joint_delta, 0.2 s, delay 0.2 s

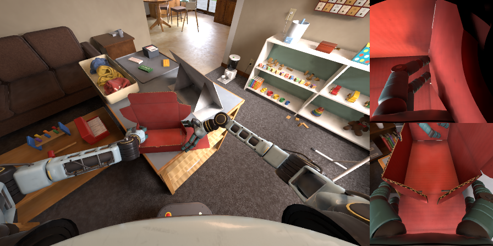R joints 32 32 -51 85 95 -57 20, 470 -14 848, 0 82 -57, 100 0 0, 112, tips 18 -79 123, 19 80 122, -19 78 124, -19 -76 125. L joints 44 56 -82 120 -2 -71 -3, 506 223 862, 77 14 -62, -11 99 9, 9, tips 19 15 130, 19 -10 130, -19 -8 131, -19 15 130. Torso joints 720. Base. Head -3 53. Camera 128 -3 1416, 60 -3 -80, -5 -100 0

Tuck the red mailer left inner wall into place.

R502495497500495502506500t500499499i500502499m500501499r500499499 L500500500501500500500497t500498499i500501500m500505498r500494498 B500500500
